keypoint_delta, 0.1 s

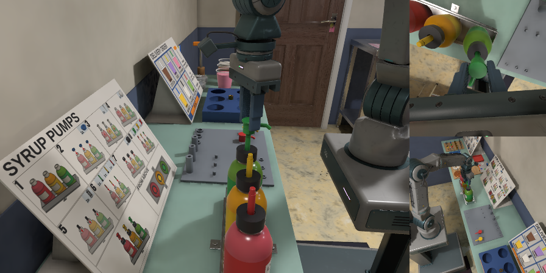R 87 228 522, 0 100 0, -33 0 94, 29. Camera 1265, 0 45 89, 100 0 0

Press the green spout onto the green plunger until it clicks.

R499507500491500527510500474
